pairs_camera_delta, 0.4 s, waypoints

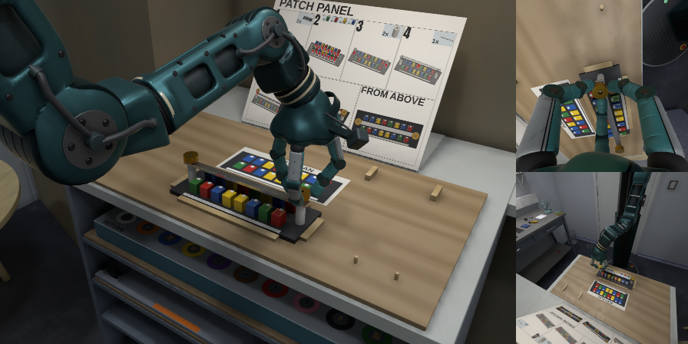R 65 27 711, -1 86 51, -98 10 -18, 26, tips 0 -23 152, 16 9 152, -19 11 152. Base. Camera 464, 0 -86 -51

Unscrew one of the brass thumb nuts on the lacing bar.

position x=+0 y=-1 z=+0 rotation rx=+0.0 ry=+42.9 rz=+25.0 grip=+11 thumb thumb_x=+0 thumb_y=-5 thumb_z=+0 index index_x=+6 index_y=+4 index_z=+1 middle middle_x=-5 middle_y=+3 middle_z=+1 | base forward=+0 left=+0 turn_left=+0.0
